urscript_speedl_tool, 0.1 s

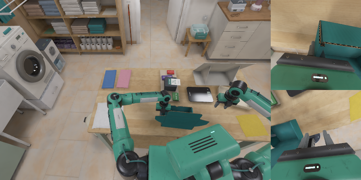R 543 845 448, 0 100 0, 98 0 -21, 50. L 168 1042 473, -5 94 -34, 99 0 -15, 9. Base. Camera 1988, -4 81 58, 100 5 0

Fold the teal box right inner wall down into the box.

speedl(in_tool([0.001, -0.008, -0.001, 0.00, 0.00, 0.00]), a=5) # right
rq_move(139) # right
speedl(in_tool([0.002, -0.007, 0.001, 0.00, 0.00, 0.00]), a=5) # left
rq_move(250) # left
set_base([0.063, 0.179, 0.00])
